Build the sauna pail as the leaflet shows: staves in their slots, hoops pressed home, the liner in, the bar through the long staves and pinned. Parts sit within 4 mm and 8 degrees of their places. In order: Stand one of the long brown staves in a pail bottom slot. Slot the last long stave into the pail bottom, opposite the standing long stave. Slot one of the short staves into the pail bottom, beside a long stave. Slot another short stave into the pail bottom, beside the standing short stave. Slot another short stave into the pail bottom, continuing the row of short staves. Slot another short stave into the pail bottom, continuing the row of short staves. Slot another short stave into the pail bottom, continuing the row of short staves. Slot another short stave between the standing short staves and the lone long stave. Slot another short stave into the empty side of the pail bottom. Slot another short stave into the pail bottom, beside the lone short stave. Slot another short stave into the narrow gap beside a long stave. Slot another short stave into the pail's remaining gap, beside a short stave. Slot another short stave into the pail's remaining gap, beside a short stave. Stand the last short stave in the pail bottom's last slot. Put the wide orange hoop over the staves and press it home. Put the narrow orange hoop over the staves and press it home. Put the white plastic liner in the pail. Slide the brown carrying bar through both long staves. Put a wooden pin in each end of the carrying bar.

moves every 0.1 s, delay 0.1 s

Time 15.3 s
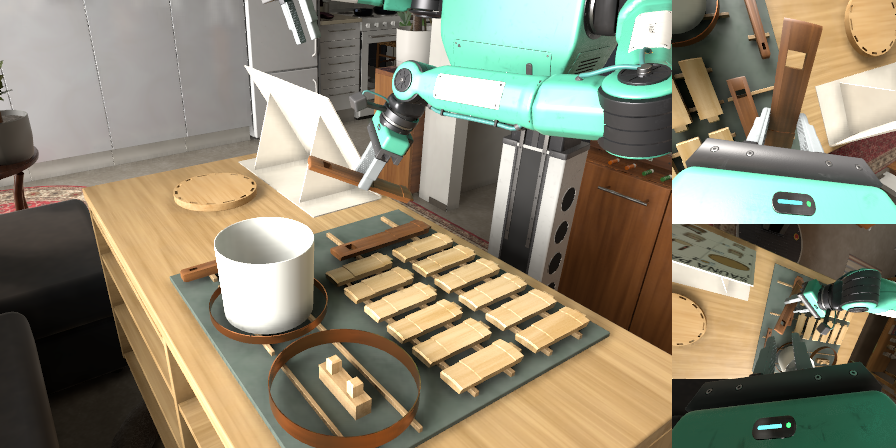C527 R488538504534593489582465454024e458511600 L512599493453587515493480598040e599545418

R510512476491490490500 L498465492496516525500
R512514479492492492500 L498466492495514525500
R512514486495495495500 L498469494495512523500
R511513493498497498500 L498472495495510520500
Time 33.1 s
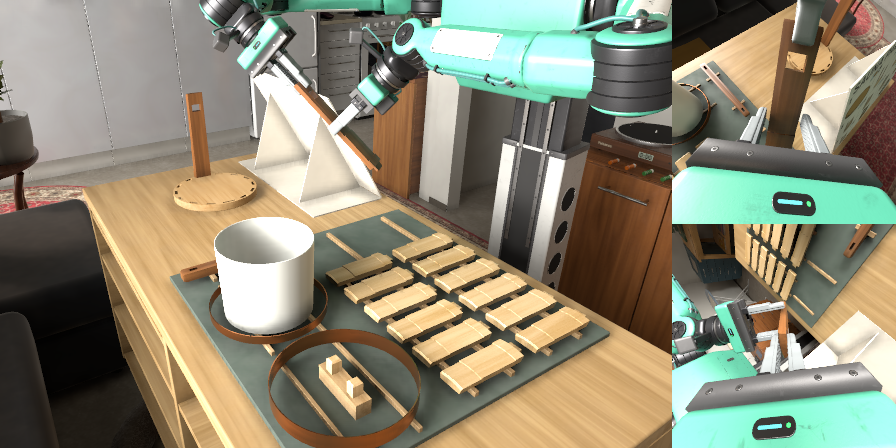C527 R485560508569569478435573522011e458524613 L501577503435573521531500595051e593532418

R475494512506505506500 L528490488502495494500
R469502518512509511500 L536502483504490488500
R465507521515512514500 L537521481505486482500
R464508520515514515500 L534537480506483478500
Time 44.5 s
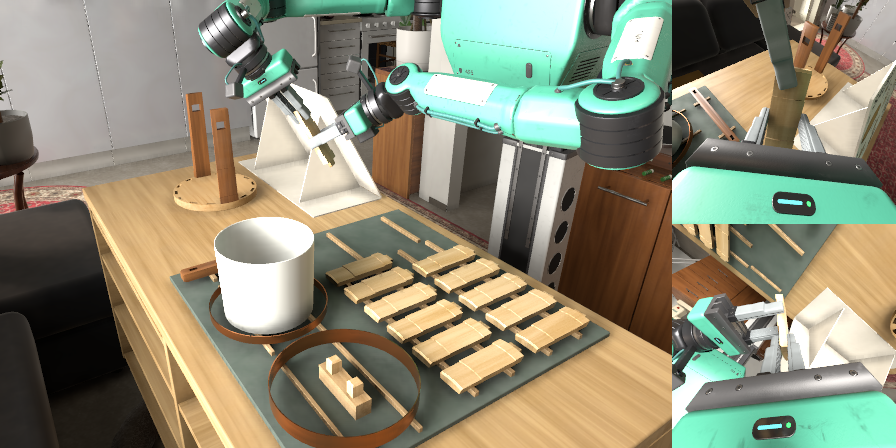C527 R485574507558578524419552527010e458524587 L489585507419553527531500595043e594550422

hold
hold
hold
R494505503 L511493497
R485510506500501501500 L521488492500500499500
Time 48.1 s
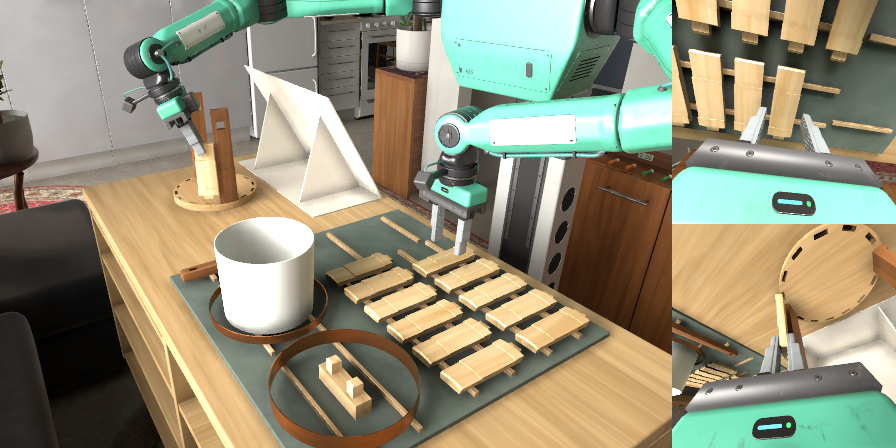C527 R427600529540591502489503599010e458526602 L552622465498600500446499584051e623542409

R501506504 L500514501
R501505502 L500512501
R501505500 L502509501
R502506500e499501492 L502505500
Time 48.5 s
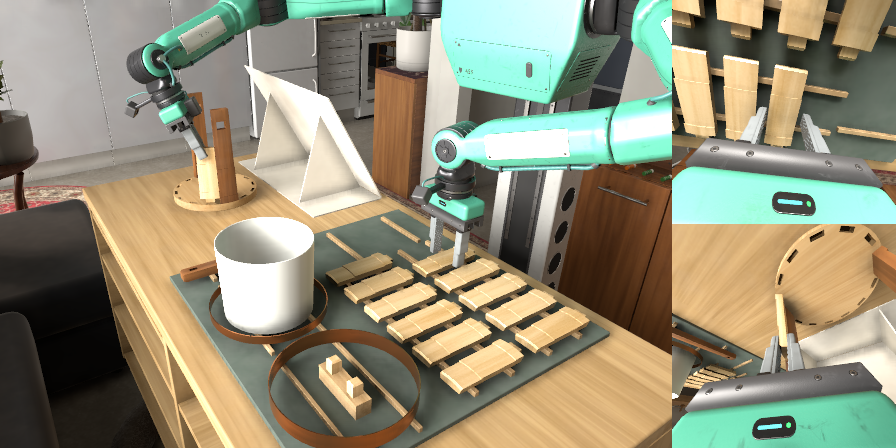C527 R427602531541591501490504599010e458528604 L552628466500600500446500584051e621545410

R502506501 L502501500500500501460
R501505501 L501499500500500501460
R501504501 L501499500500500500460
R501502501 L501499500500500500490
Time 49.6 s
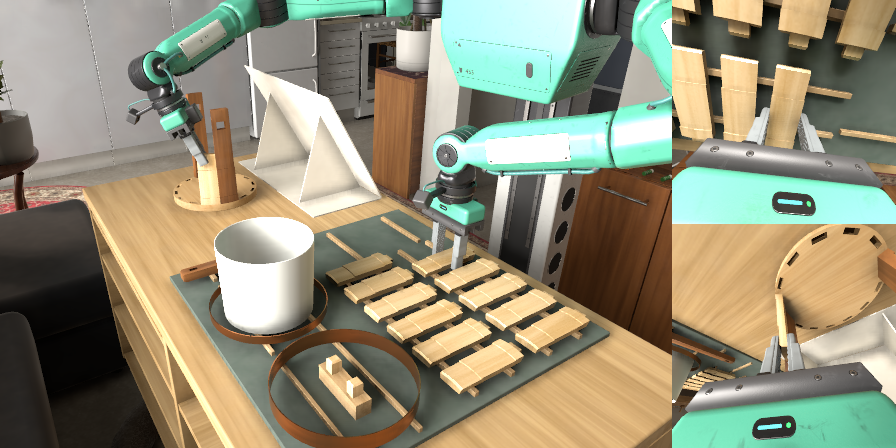C527 R427606531541591501490504599010e458528603 L552630466499600500446500584041e622546410

L500482502
L494475505501504502500
R501497501 L487472509502508505500
R500488501 L478474514504513508500
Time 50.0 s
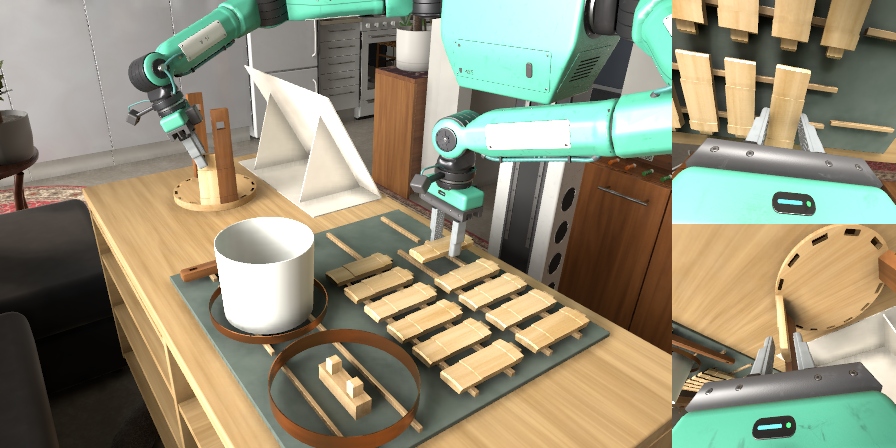C527 R427607531540591501490504599028e458529603 L550622467497600501449498586041e621543410

R498477500 L471478519505517510500e485491502
R498468497499499500500 L468480521505518511500
R501464491497497499500 L467480522504518512500
R509468477492491496500 L467480522504518512500
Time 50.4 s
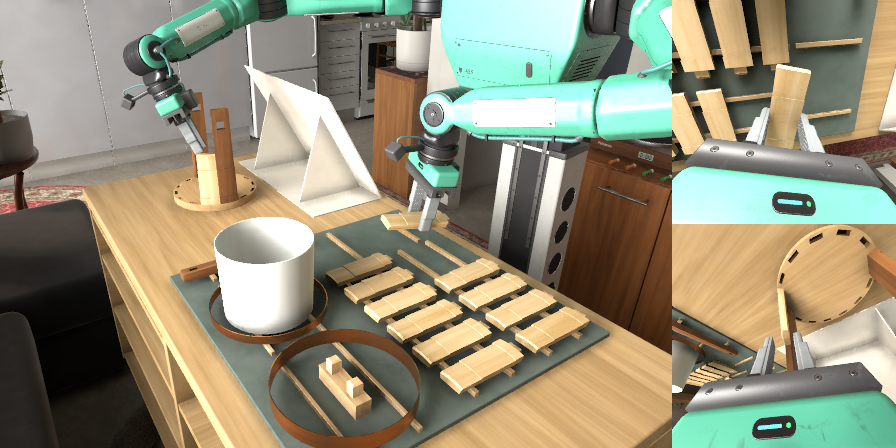C527 R426596530540591500489505599028e458525604 L537613475483598510473486595041e616539410

R519474464486486495500 L467479521503518513500
R528477462482483494500 L468479521502518514500
R535476468480482494496 L469479523502517514500
R542475479479482495500 L468478523501517515500
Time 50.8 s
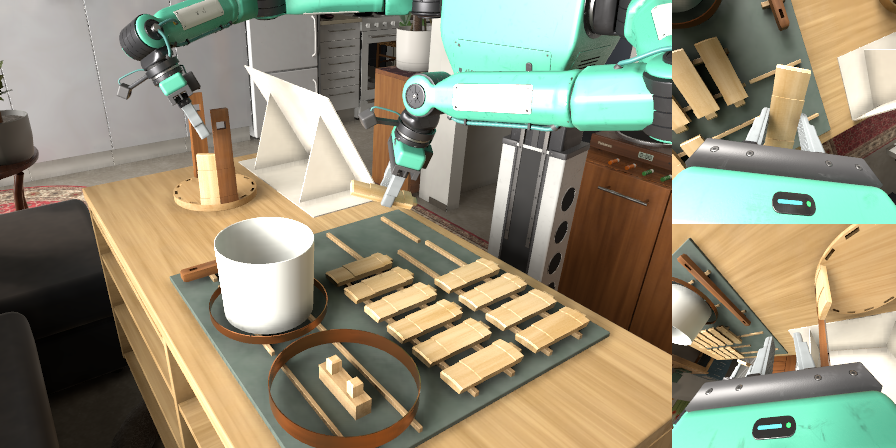C527 R435585515549587490469528591027e457524600 L522604485469593520504480598041e609538412

R546474489478483496500 L467477521500517515500
R548473496478485497500 L468478521499516515500
R549473499479486498500e503500527 L468480521499515516500
R549474502479486498500 L469481520499515516500
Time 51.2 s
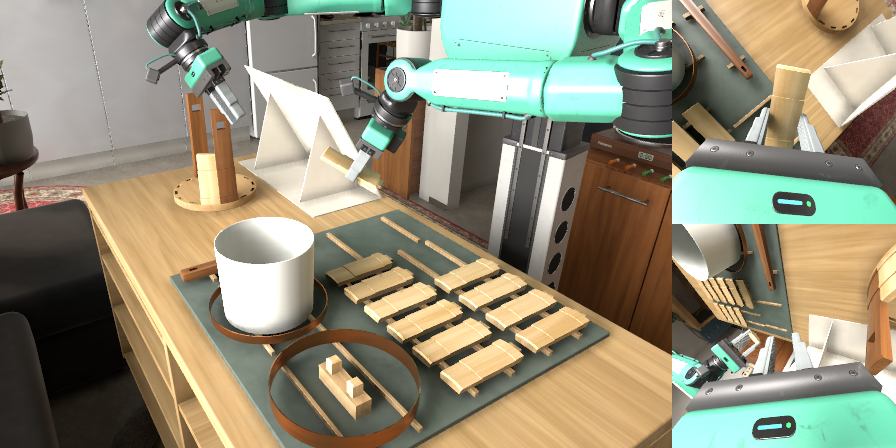C527 R452576511557580478453553570024e458525609 L509596493457586528529484594041e601538415

R548477503480487498500 L472480517498514515500
R544487501484490499500 L477482515498511513500e486496507
R537498497489494499500 L481486513499508511500
R525505495494497499500 L488490509499505507500
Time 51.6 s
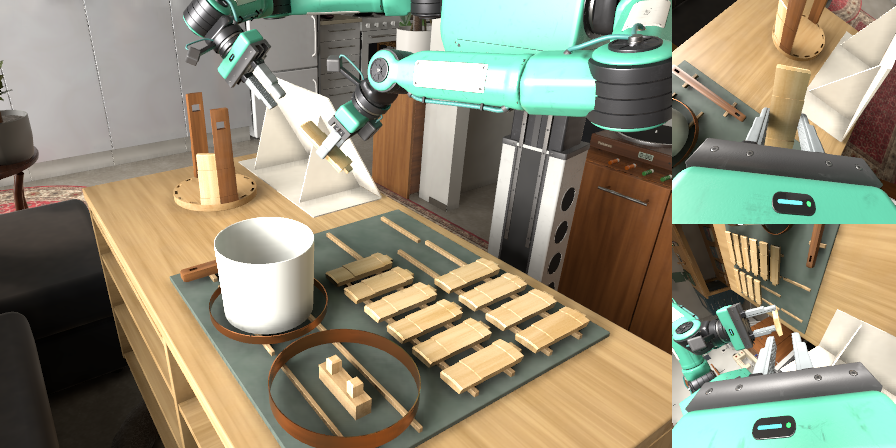C527 R474567512563570467443571541024e460526620 L495587501445575536552497586041e594537418

R514507495 L493493505499503503500
R507505497 L497495502500501502500
hold
hold
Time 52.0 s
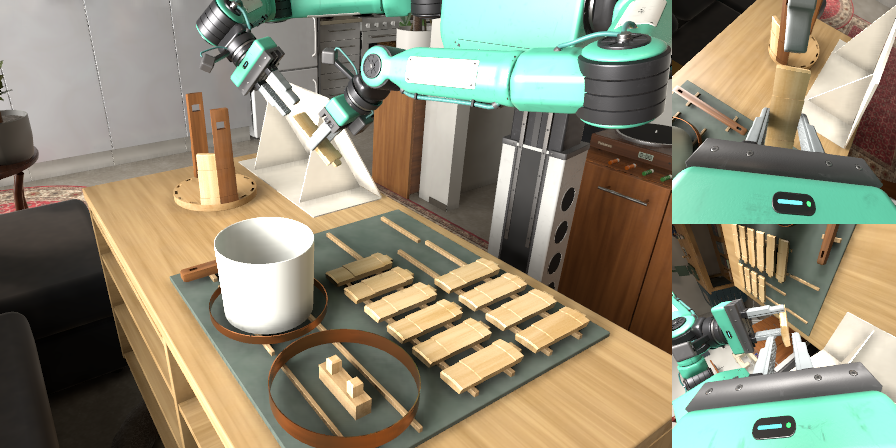C527 R479570510565568466443573537024e460529621 L491585503443573538555500584041e591536420

hold
hold
R502499500
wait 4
L502499500
L503499500
hold
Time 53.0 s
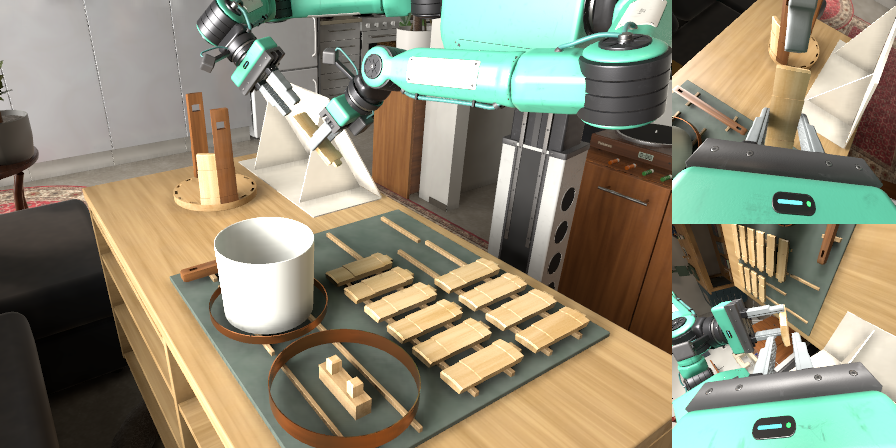C527 R479570510565568466443573538024e460529621 L491585503442573538555500584041e591537420

hold
hold
R505503498
R510508496
R512510495
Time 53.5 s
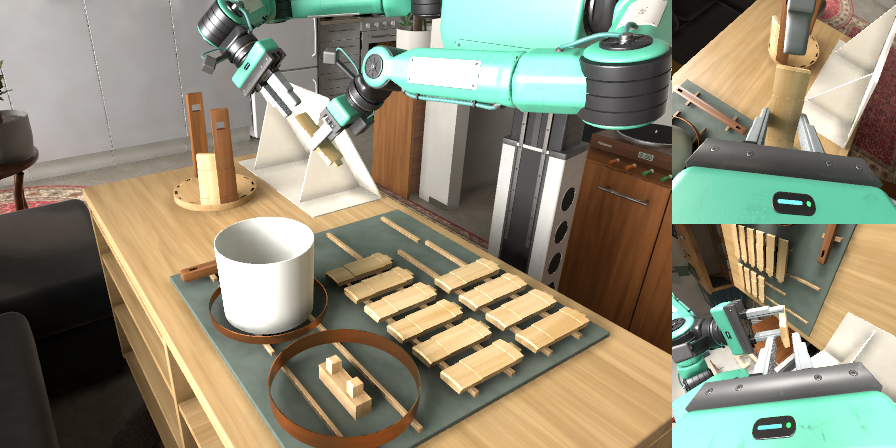C527 R480571510565568466443573538024e460529620 L492585503442573538555500584041e592537420

R512510494
R511509495
R509507497500500501500
R506503499
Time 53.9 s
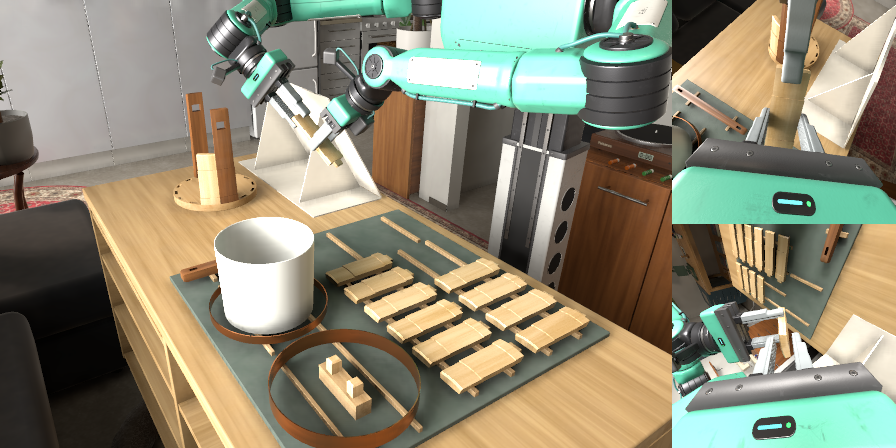C527 R484575507565568466443573538024e460531619 L492585503442573538555500584041e592537420

hold
hold
R502499500500500500476
hold
hold
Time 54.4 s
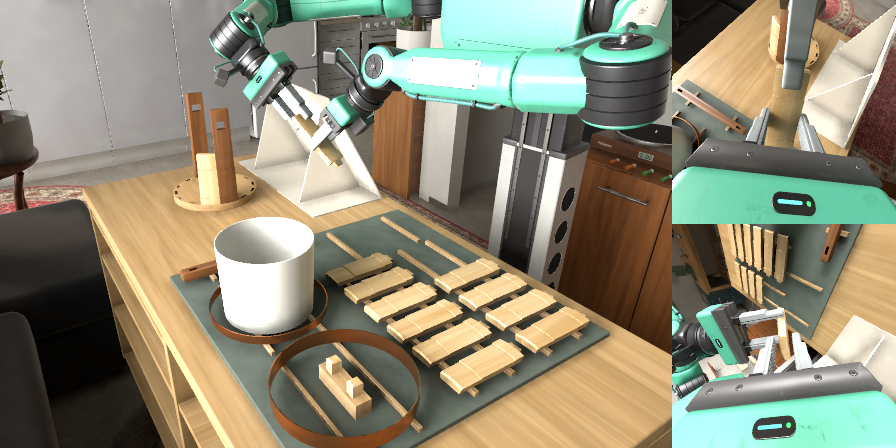C527 R485576507564569466442572538024e460531619 L492585503442573538555500584041e592537420

hold
L501499500500500500514
L501499500500500500509
hold
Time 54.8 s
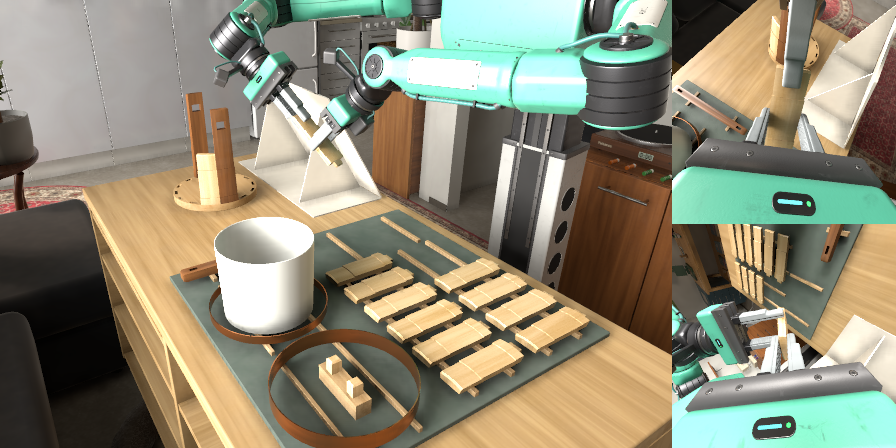C527 R485576507564569466442573538010e460531619 L492585503442572538555500584045e592537420

L502499500
hold
hold
R495494504 L509490496
R486491508501501500500 L517483492500499499500
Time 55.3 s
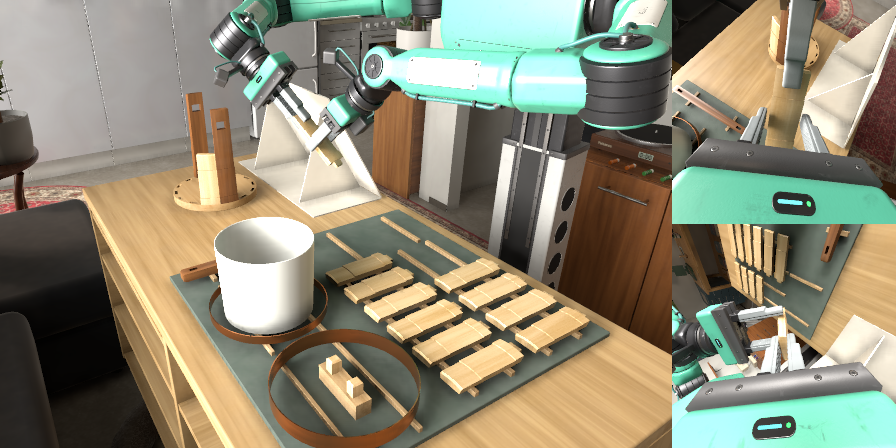C527 R485576508564569466442572538010e460531619 L492585503443573538555500584050e592537420

R475494510507506501500 L527485484501496495500
R465500511514512503500 L535493476502493491500
R460507510519517504500 L539507471502488486500
R458512509521520505500 L540521469502484483500
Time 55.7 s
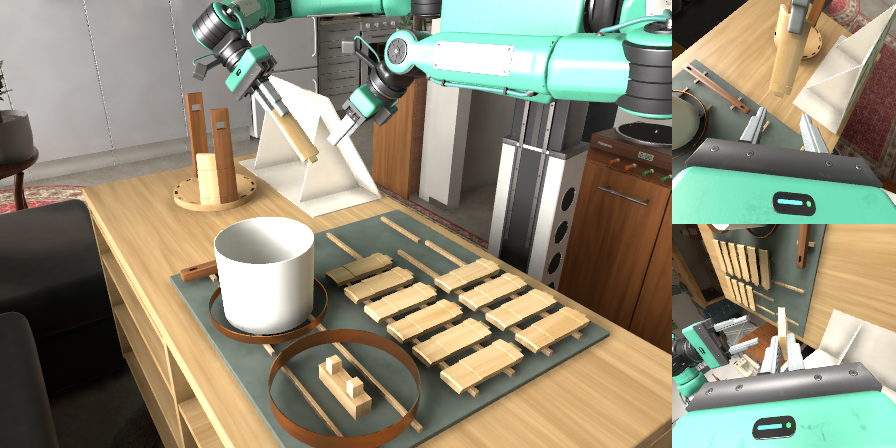C527 R472575512558575469446565554010e460528620 L504580495446577535547493588050e601532414

R456515509521522506500e497487489 L539526469502483482500
R455514509520523507500 L540526470502482482500
R456513510518523507500 L542525471501481482500e525499492
R458513510517524507500 L544525472500481483500e523498494
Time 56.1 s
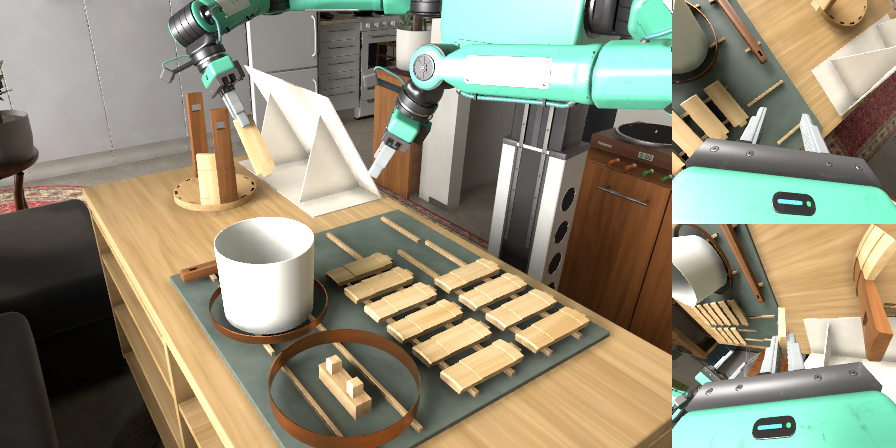C527 R452581516542588477466539586010e459523617 L521591482461589525519481596050e613532410

R458512510516525508500 L543525471498481484500
R458510509515525509500 L543526470497480484500
R457509509514525510500 L542525469497479485500
R458510510512526510500 L541524470496479486500
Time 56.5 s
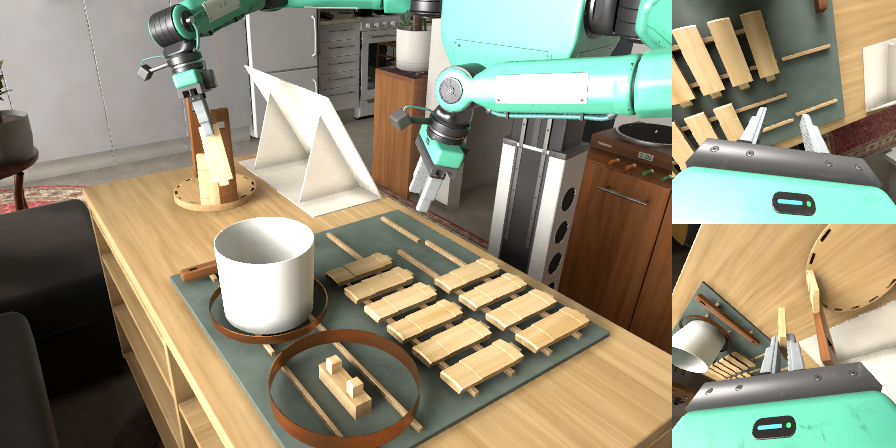C527 R432587520524596486498515599010e458520612 L540603469477596514485483597050e624532407

R461513512510524510500 L542523470495479486500
R466517515508521509500 L541522472495480487500
R480519517505514507500 L534523477495484490500e515502499
R495519517502507504500 L524524483496488493500
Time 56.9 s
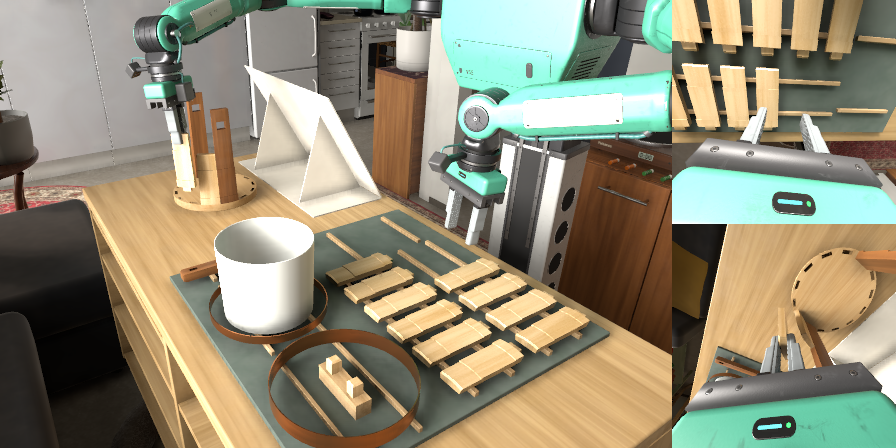C527 R416593525508600494530503595010e458520608 L557613456494600503453495588050e635534406

R502515514 L512520491497494496500
R503510510 L503515498
L500508500
R502500501
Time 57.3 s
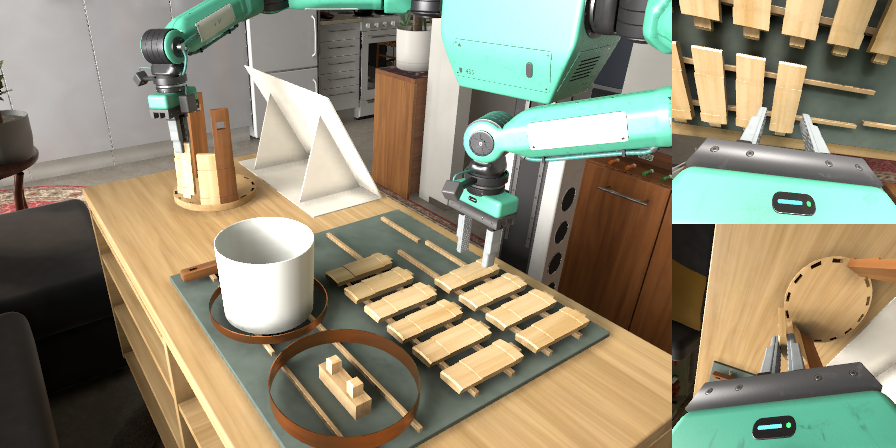C527 R416599530506600495534503594010e458521612 L561621453499600499446500584050e637536407

R502499500501500500500
L501499501
L501499501500499500500
hold
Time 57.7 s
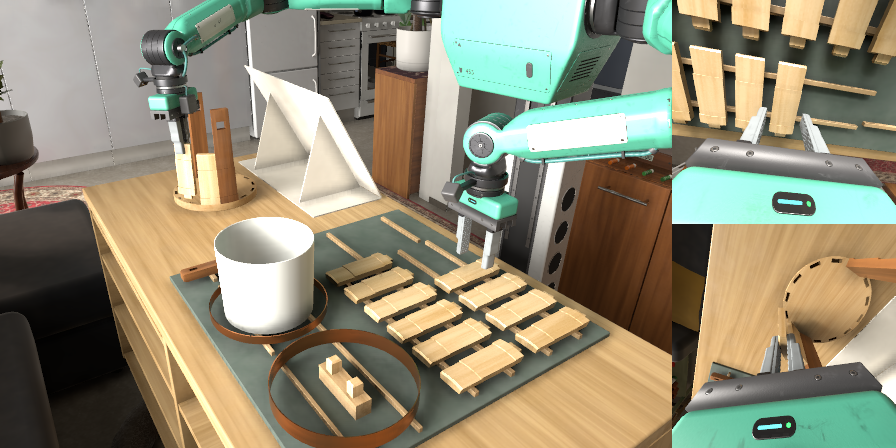C527 R416600530506600496534502594010e458522612 L561621453499600499446500584050e637536407

hold
hold
hold
R504500502499500500500 L498506499
R507503504 L496513499
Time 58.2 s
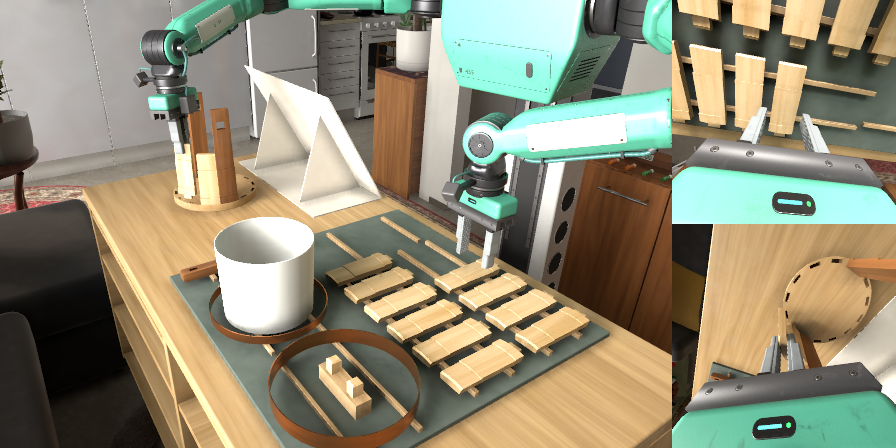C527 R416600530506600496534502594010e458522612 L561621453499600499446500584050e637537407

R506505504 L497516500
R505505503 L499514500
R504505502 L500512500
R502505501 L501510500
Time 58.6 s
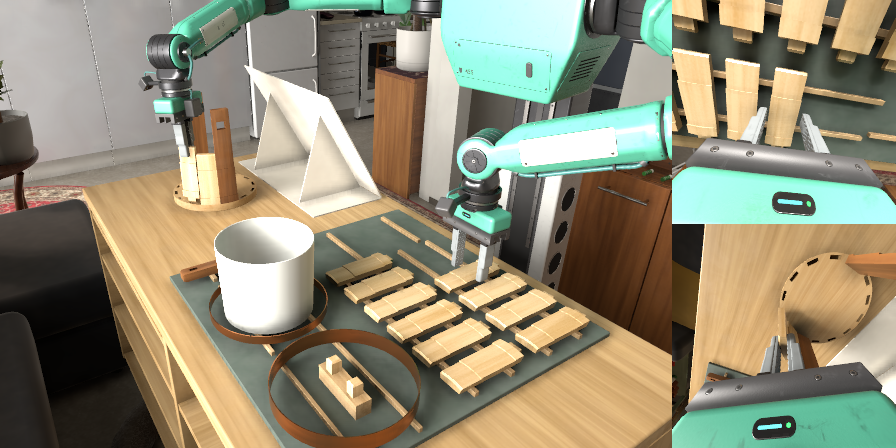C527 R418602532506600495534503594010e458522614 L560628453499600499446500584050e634540407

R501505501 L501505500
R502505501e499500495 L501501500500499501460
R502506501 L501499500500499501460
R502505500 L501499500500500500460
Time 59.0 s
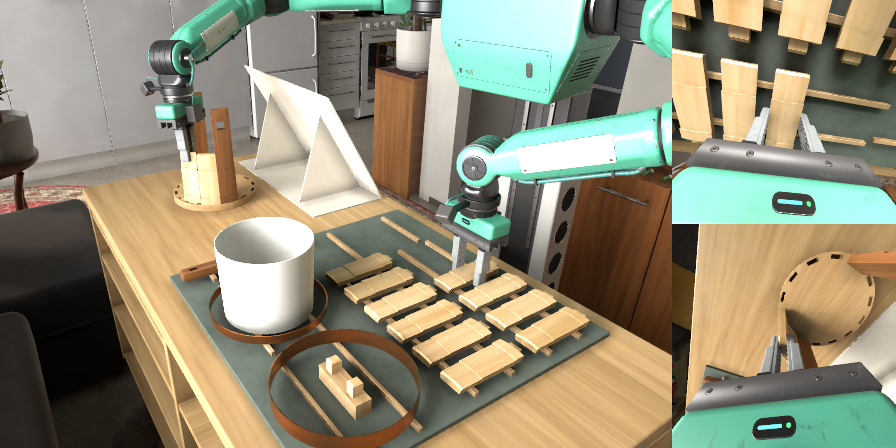C527 R418605532506600495534503594010e458523614 L560630453499600499445500584041e634541408

R502503500 L501499500500500500490
L501499501500500500490
L501500501500500500490
hold
hold
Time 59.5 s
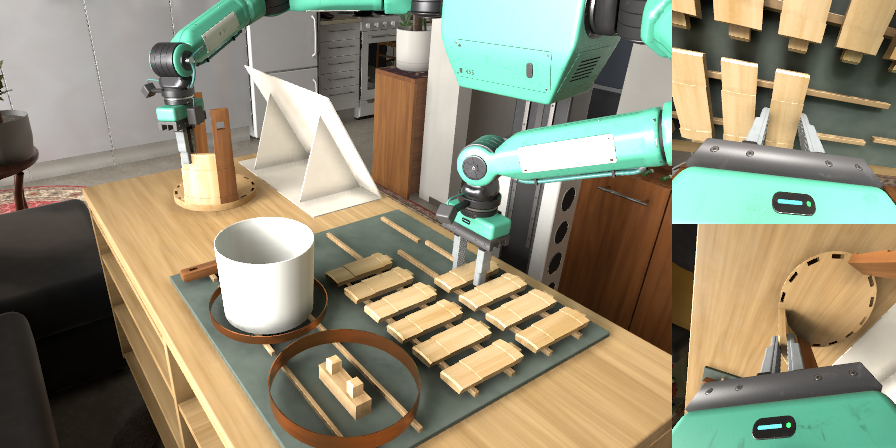C527 R418606532505600495534503594010e458523613 L560630453499600500445500584041e634542408

L501499500
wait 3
R502501501499500499500
L500499500
L499499500
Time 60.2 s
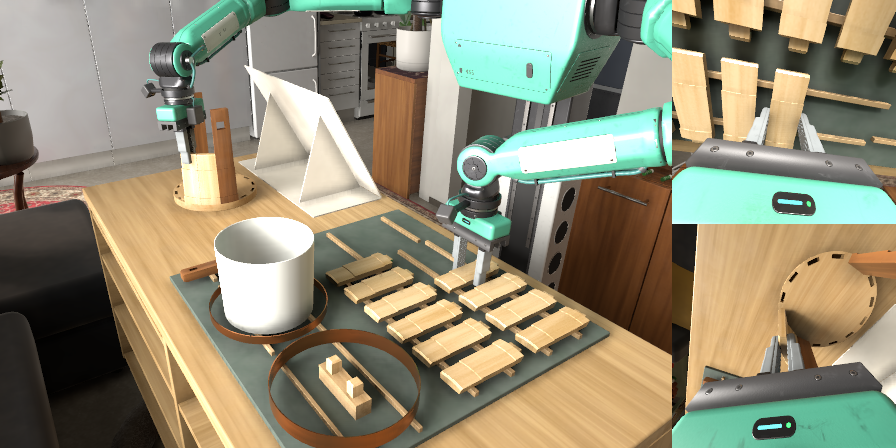C527 R418606532505600495534503594010e458523613 L560630453499600500445500584041e634542408

R502501500
hold
hold
R501499500500500500500
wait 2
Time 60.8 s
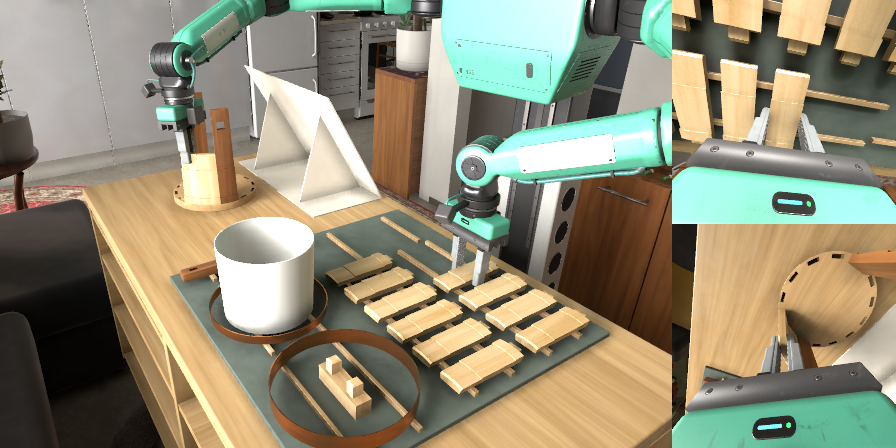C527 R418606532505600495534503594010e458523613 L559630453499600500445500584041e634542408

hold
hold
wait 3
R501499500500500500518 L501492501
L500483501
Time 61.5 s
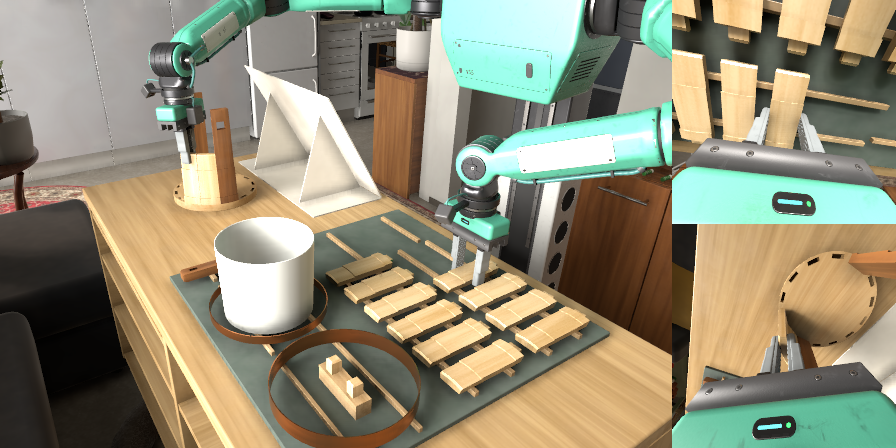C527 R418606532505600495534503594010e458523613 L559630453499600500445500584041e634542408

L495475503501502502500
R502497501 L489472506501505504500
R502487501 L479474509502509507500
R502475500500499499500 L471478512502512509500
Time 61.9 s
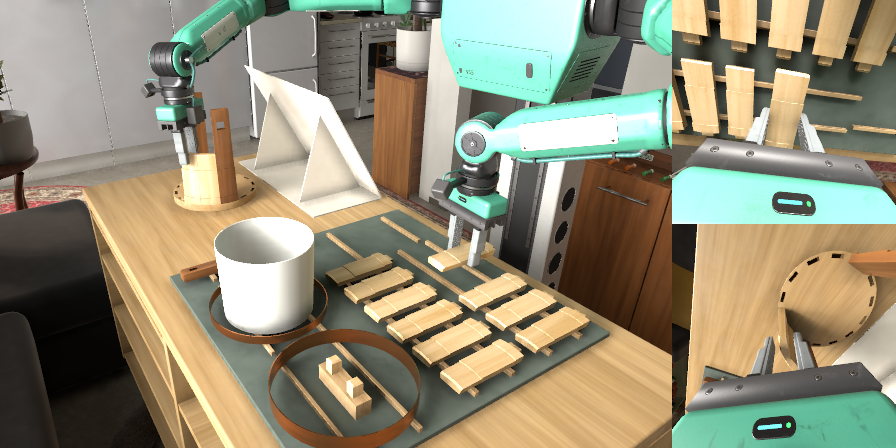C527 R418605532506600495534503594028e458523613 L555620454495600501450497586041e634538407

R503465497499497498500 L467480511502513510500
R507460490498493497500 L467481511502513511500
R514466474496483494500 L466481512502513512500
R521475458493474491500 L465482512501513512500
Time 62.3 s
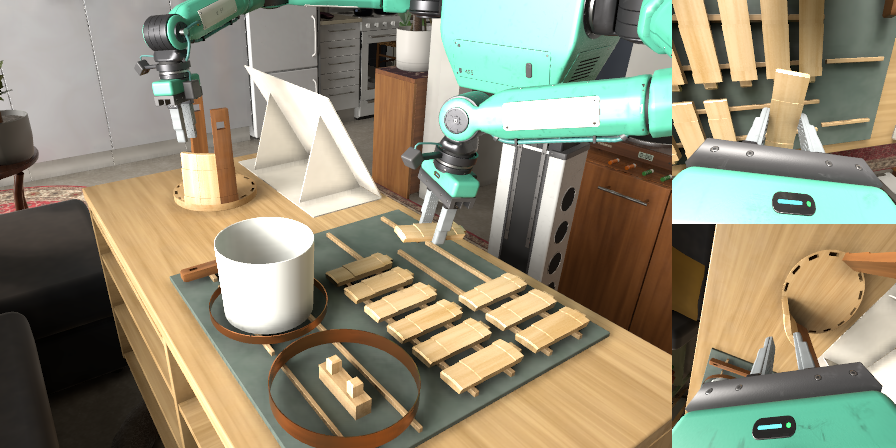C527 R420590529510599493525504597028e459519614 L541611459480598506469488594041e629536407

R524481451491471490500 L466483510500512512500e484496502
R525482451489470490496 L468483510500512512500
R528481454487470490500 L469482510499512513500
R532481459485470490500 L469481511499512513500
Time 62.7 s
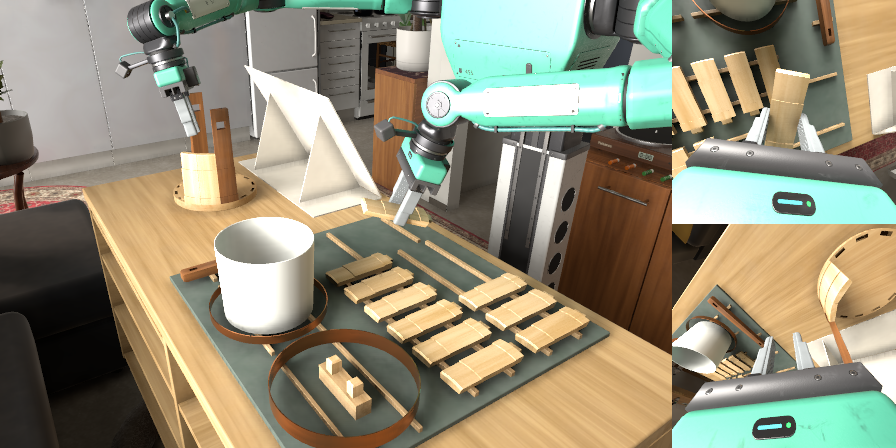C527 R429583510527596488488515598027e457519600 L527605463467594511487484598041e622534408

R537481463483470491500e501506470 L468482513498512512500
R542481465482471491500 L467482513498512513500
R546481470481473492500 L466481513498511513500
R549481475479474492500 L467481512497511513500
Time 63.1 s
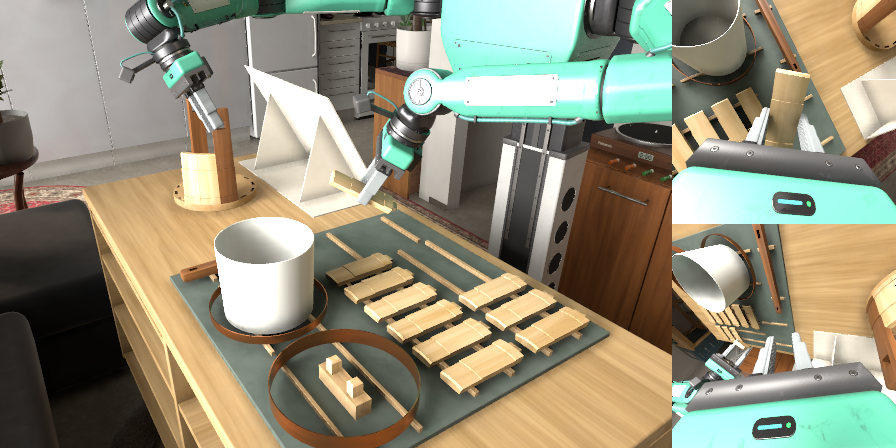C527 R447574492549585482448545573024e458522588 L510596468450585516511487599041e616534409

R551481478478475492500 L468481512496510513500
R551483479479477493500 L470482511497509512500
R546491482482483495500 L475484508497507510500
R538501485487488496500 L481487505497506508500
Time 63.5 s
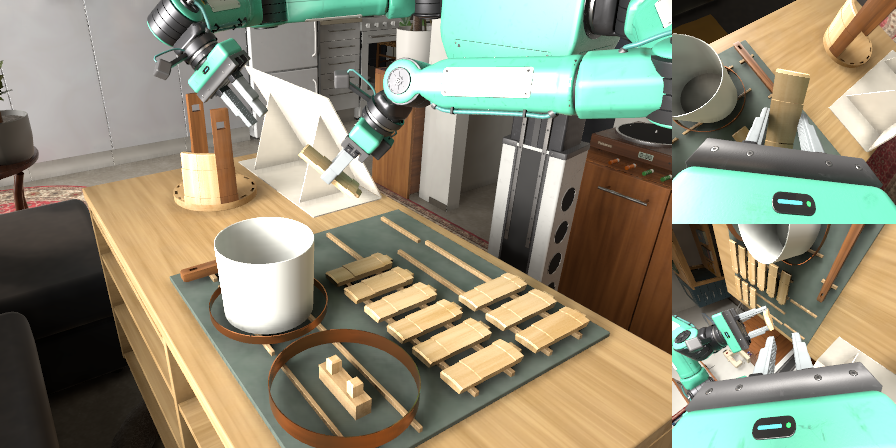C527 R469567482565573478435568533024e459528584 L496589473439576520527496596041e608534412

R527507490493494497500 L488490505498504505500
R517507495 L493493503
R507504499 L497495502500500501500
hold
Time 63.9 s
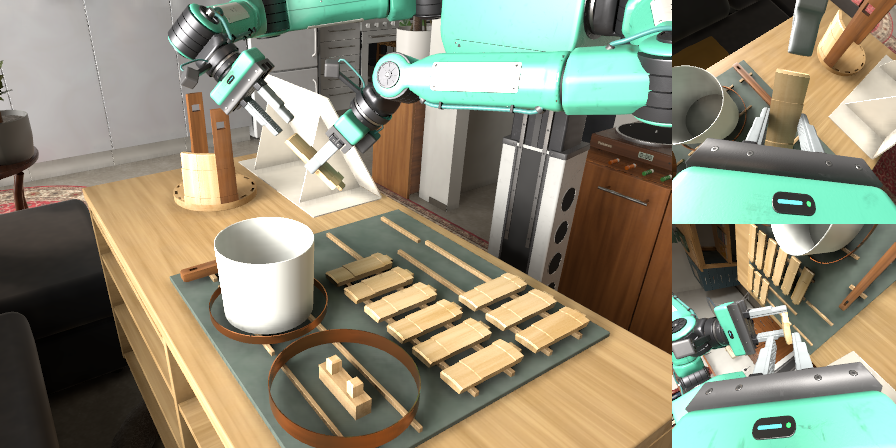C527 R479570478569569477435573521024e459533583 L491585474435573521531500595041e604533413

hold
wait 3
R502499501
L502499501
hold
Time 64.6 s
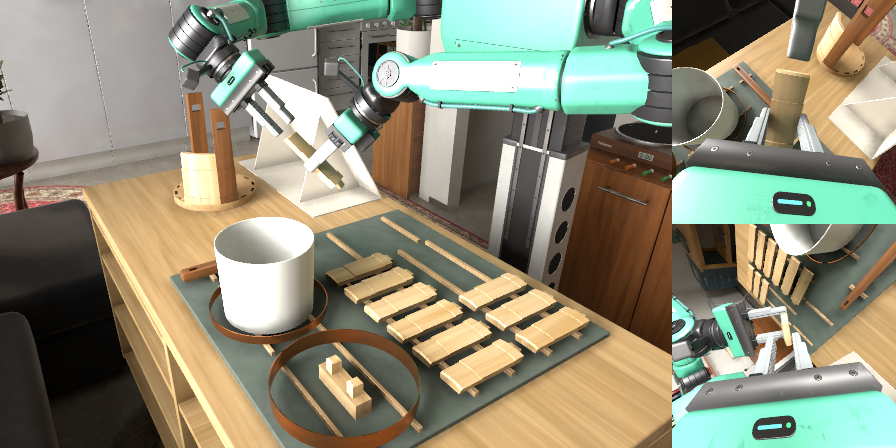C527 R479570478569568477435573522024e459533583 L490585474435573522531500595041e604533413

hold
hold
R505503499
R509508498
R511510497
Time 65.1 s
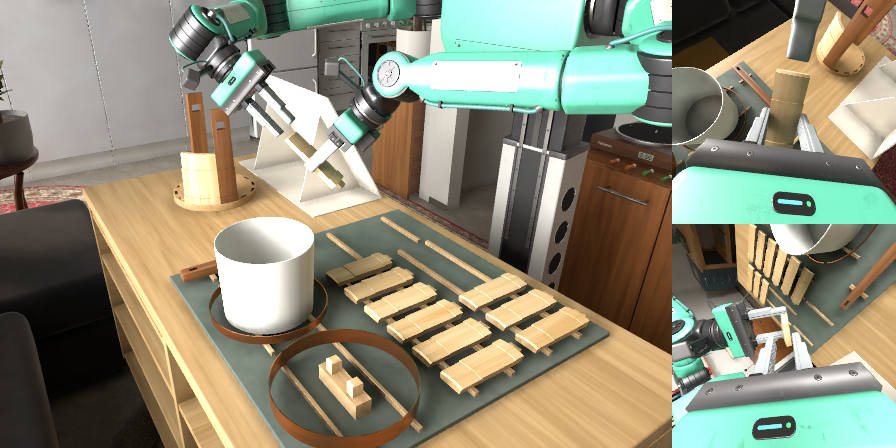C527 R479570478569569477435573522024e459533583 L491585474435573521531500595041e604533413

R511510497
R509509497
R507507498
R505504500
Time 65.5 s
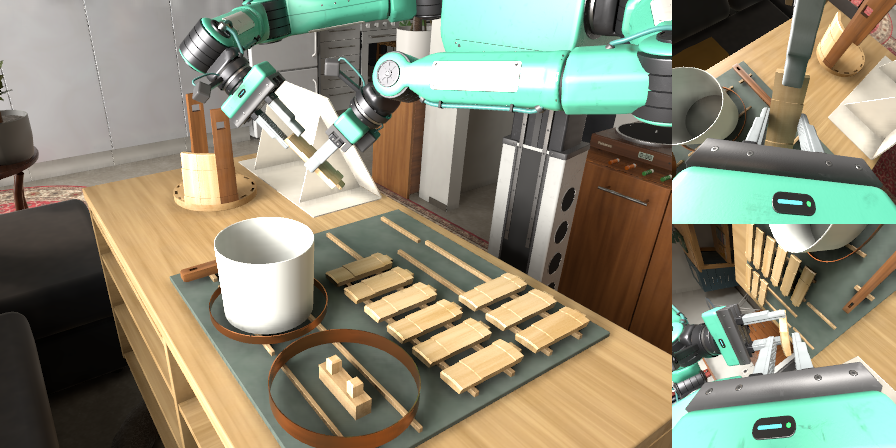C527 R483575477569568477435573522024e460536582 L491585474435573521531500595041e604533413

hold
hold
R501499500499500500476
hold
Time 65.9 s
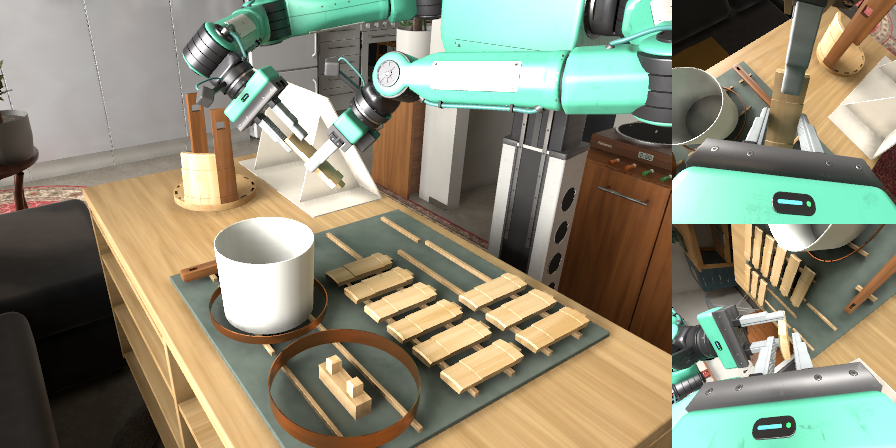C527 R484577477569568477435573522024e460536582 L491585474435573521531500595041e604533413

hold
R501498501
L502500500500500500514
L502500500500500500510
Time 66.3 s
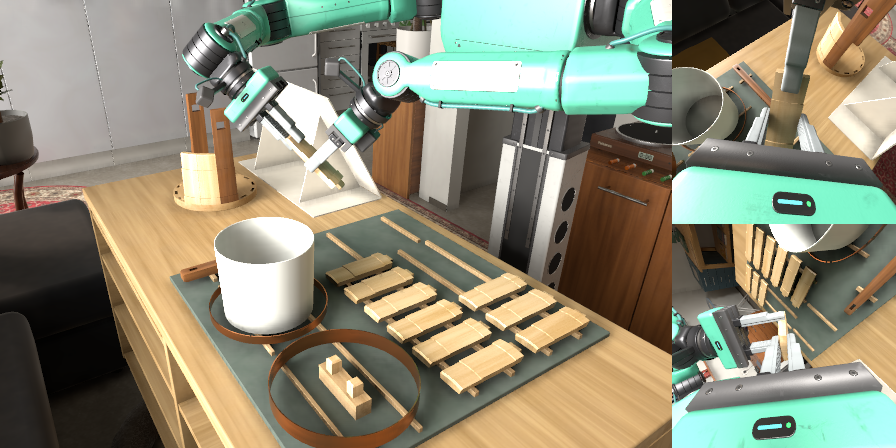C527 R484577476569568477435573521010e460537582 L491585474435573521531500595041e604533413

hold
hold
hold
hold
R491493505501500500500 L508490498
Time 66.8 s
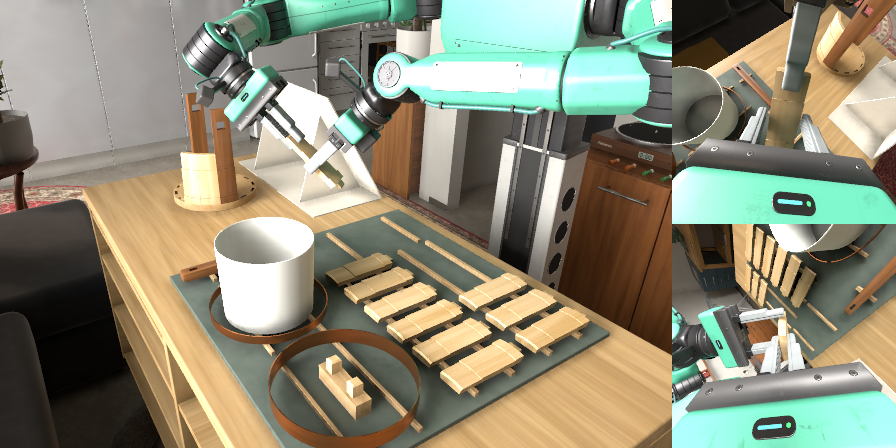C527 R484576476569568477435573521010e460537582 L491585474435573521531500595051e605534413

R479489511503502501500e498489502 L517483494
R467494521512511503500 L531484488501497496500
R458502529522521505500 L542492485503494492500e531487489
R455507534525526506500 L545506483504491488500e531490490
